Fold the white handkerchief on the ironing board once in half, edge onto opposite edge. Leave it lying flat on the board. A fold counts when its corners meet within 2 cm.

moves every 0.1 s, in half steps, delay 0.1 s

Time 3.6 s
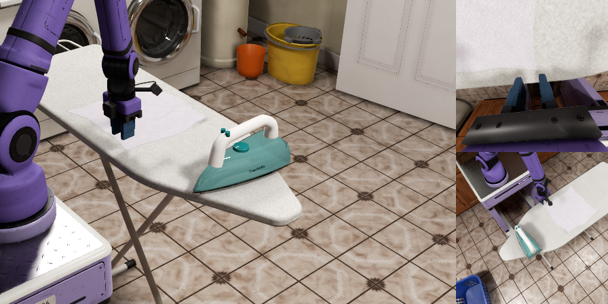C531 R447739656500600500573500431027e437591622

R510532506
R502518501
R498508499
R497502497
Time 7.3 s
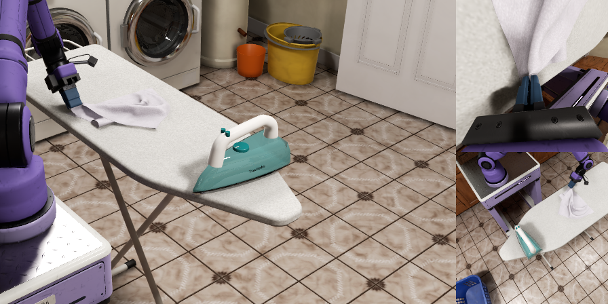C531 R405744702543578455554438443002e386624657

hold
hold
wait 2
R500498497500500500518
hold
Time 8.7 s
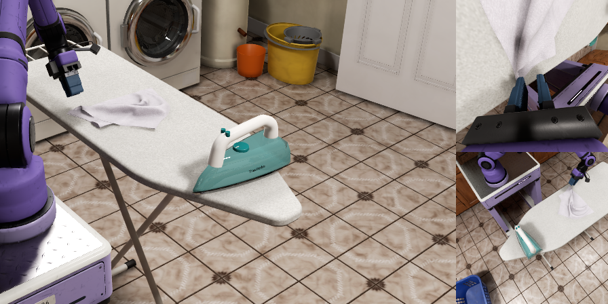C531 R407733703537582457549443434020e388618654

R553466477519526506500
R559474474520528504500
R560482472520528504500
R563486472519526506500
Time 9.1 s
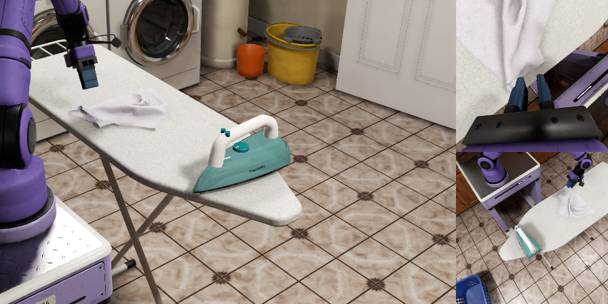C531 R420726699525590463535456417020e397607647

R563492472519526506500
R563496472519528506500
R565500473519528506500
R565502473520528504500
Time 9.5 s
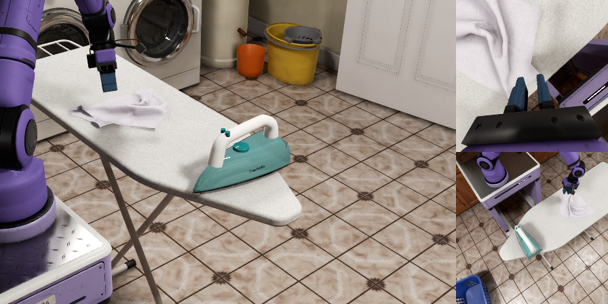C531 R434725693514595472518470406020e407600641

R563506472520528504500
R565508473519528506500
R563510475519526506500
R563514475520526504500
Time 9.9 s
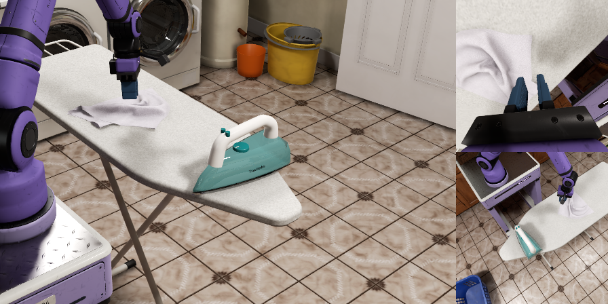C531 R448727688506599485498485401020e418597636

R562516476520526504500
R561518478519526506500
R545514483515520504500
R522506490507510501500
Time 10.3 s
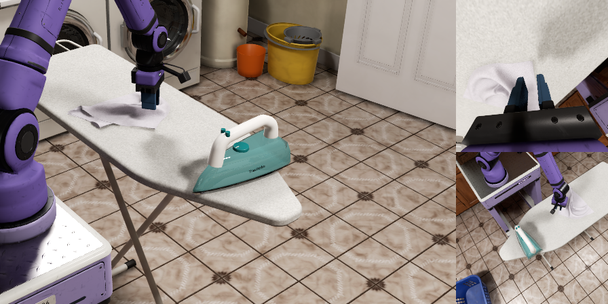C531 R462732684500600498479498402020e430597632

R504500498503502500500
hold
R498498499
hold
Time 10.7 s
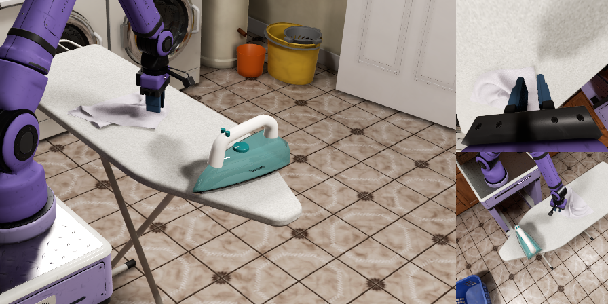C531 R464732683500600500477500403020e433597631

hold
R497496500
R496496499
R496498499
hold
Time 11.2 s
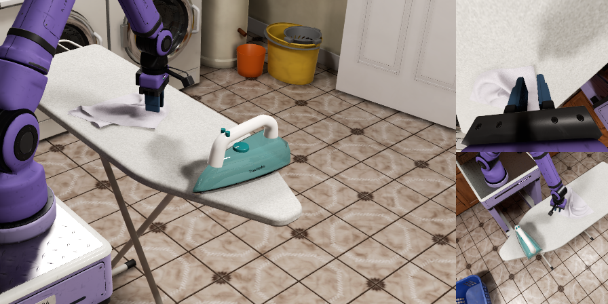C531 R463732683500600500477500403020e433597631

hold
R498500499500500500506
R492520501500502500500
R483542504500504500500
R480554504500504500500
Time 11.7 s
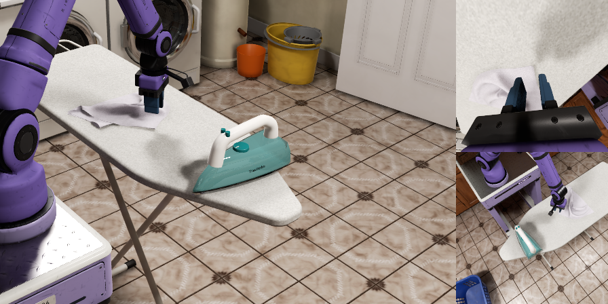C531 R463734684500600500476500403026e433598632

R480554504500504500500
R487542502
R494528500
R498514499
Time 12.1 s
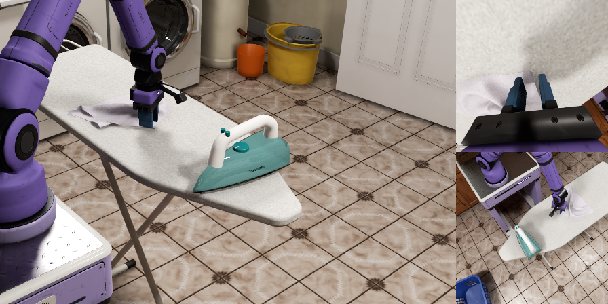C531 R459745685500600500474500404026e433605639

R500506497
R500504497
hold
R498502499
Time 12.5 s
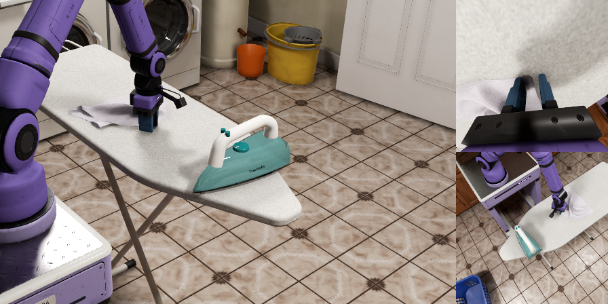C531 R459748685500600500474500404026e434607640

R498504499
hold
hold
R498502499500500500474
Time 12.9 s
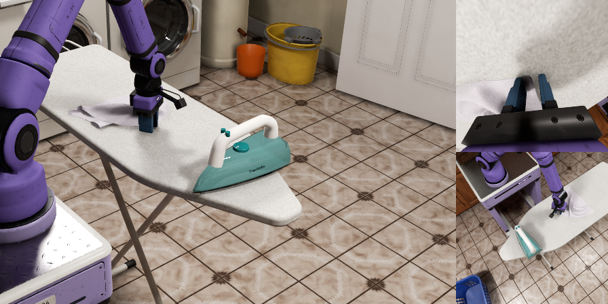C531 R459749685500600500474500404026e434607641

hold
hold
hold
hold
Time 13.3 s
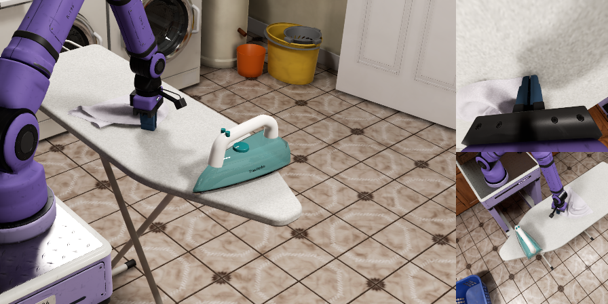C531 R459749685500600500474500404002e434607641

hold
R496476507494492498500
R496454517488484498500
R491442529484478497500
R492438538481474494500
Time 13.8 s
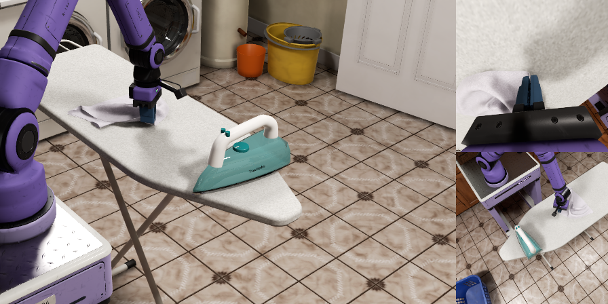C531 R459743687501600495481495402002e430605640

R488442548480472493500
R489450553481472494500
R486460559480470496500
R485470564480470496500
